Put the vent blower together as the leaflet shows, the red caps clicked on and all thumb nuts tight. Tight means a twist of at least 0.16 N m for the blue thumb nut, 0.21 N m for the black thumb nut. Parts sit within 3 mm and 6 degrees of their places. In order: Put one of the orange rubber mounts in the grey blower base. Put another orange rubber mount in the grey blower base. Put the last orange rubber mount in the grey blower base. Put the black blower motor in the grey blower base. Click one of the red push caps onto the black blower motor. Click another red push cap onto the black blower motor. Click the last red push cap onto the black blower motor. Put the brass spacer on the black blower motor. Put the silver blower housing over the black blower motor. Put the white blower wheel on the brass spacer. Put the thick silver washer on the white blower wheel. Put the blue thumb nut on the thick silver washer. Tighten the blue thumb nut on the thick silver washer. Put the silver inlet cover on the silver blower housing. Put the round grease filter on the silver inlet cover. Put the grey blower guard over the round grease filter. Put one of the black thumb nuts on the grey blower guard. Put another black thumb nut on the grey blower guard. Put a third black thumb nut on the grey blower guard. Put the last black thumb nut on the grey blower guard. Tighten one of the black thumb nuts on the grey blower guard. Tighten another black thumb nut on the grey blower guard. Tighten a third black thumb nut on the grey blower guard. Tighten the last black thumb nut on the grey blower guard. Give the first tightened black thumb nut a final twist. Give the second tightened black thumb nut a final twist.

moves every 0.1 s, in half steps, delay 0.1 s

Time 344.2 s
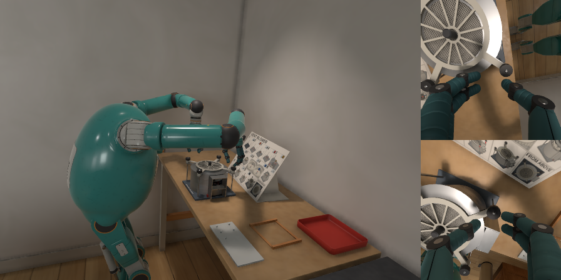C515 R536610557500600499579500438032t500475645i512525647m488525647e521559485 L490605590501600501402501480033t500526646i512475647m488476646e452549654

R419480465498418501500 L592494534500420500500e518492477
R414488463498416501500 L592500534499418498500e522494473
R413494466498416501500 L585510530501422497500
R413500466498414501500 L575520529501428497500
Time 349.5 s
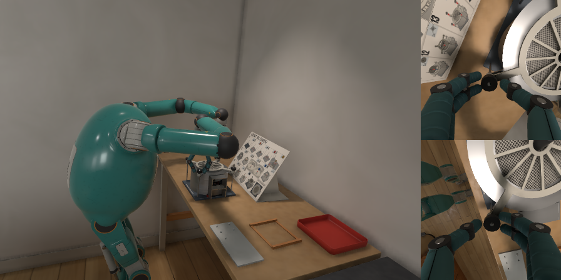C515 R497617542500600499599500516030t500476645i512522646m488524647e519564471 L523616603501600501429501430030t500524645i512477647m488477646e461556645

Lt500501500
R500496500 L500496500
R500478500 L500480500
R501460497 L497462504500498500500
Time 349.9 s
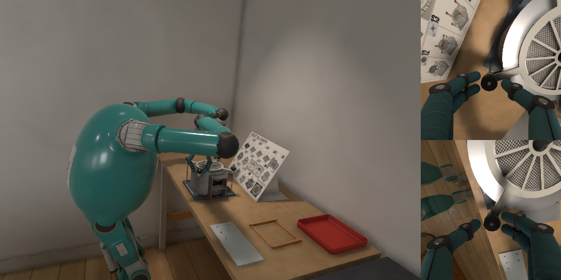C515 R497617542500600499599500516033t500475645i512525646m488524646e519564471 L522615603501600501429501430033t500525645i512475647m488475646e461555645

R510456484 L483458511500492500500
R520460465t500495500i500504500m500505500 L466462522500484500500t500505500i500496499m500496500
R531466439t500491500i500508500m500509500 L445468537500476500500t500509500i500492499m500492500e455472548
R539472415 L426474549498470501500i500492500e437472562
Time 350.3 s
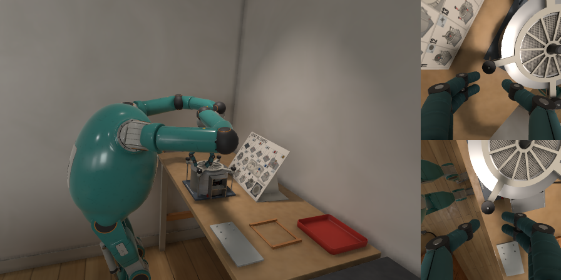C515 R501607534500600499599500516041t500470645i512528646m488528646e516558462 L515606608501600501437502422041t500530645i512472646m488471646e455549651

R539478401 L415480557498466501500
R533484398 L411486559499466503500
R525490395 L410490562501468502500
R518492399499500498500 L412492561501468502500
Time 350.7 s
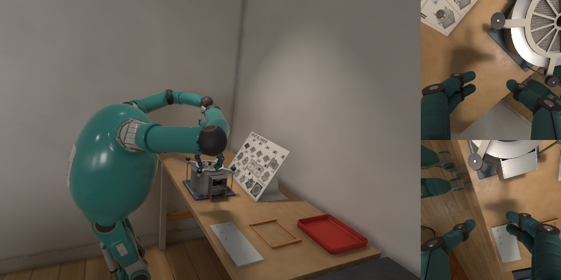C515 R508603512499600500599501516050t500466645i512533646m488533646e501552438 L496602621502600501459502409050t500534645i512467647m488467646e437545666

R509494408 L411494559499466503500
R503496422 L413496558498468501500
R502496443 L425498552498470501500
R500498462 L437498544501474502500
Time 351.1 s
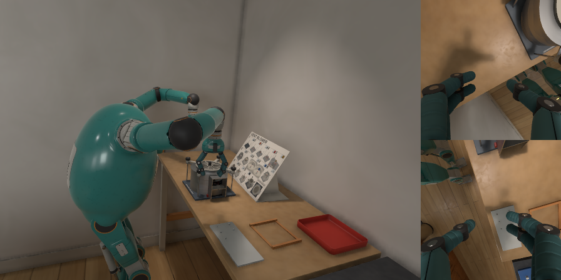C515 R509601494500600500599500516050t500466645i512533646m488533646e483544425 L478601633502600500482501402050t500534645i512467647m488467646e415544674

R501500479 L454500533501480502500
L470500520499484503500
L485500510
hold
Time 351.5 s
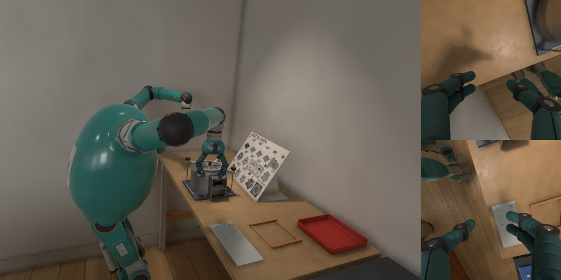C515 R509601492500600499599500516050t500466645i512533646m488533646e479542423 L470601638501600500494500400050t500534645i512467647m488467646e406543676

hold
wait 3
L501502502
hold
hold
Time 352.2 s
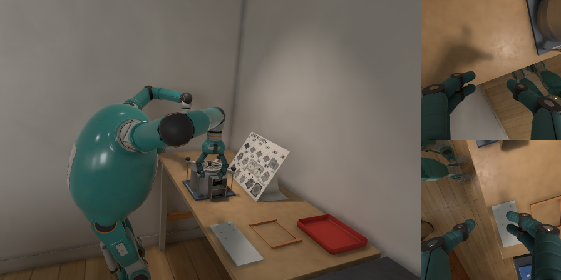C515 R509601492500600499599500516050t500466645i512533646m488533646e480542423 L470601638500600500494500400050t500534645i512467647m488467646e406543676

hold
hold
hold
hold
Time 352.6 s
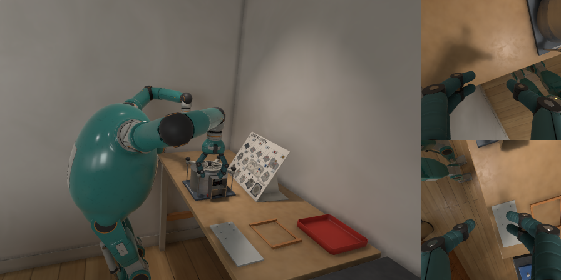C515 R509601492500600499599500516050t500466645i512533646m488533646e480542423 L470601638500600500494500400050t500534645i512467647m488467646e406543676

hold
hold
hold
hold
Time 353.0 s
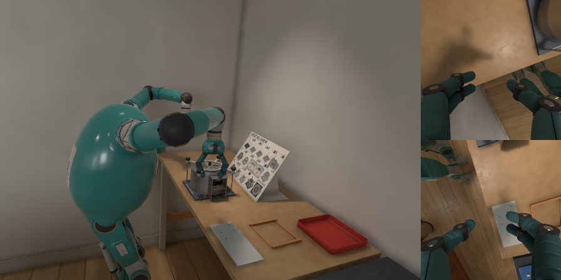C515 R509601492500600499599500516050t500466645i512533646m488533646e480542423 L470601638500600500494500400050t500534645i512467647m488467646e406543676

done
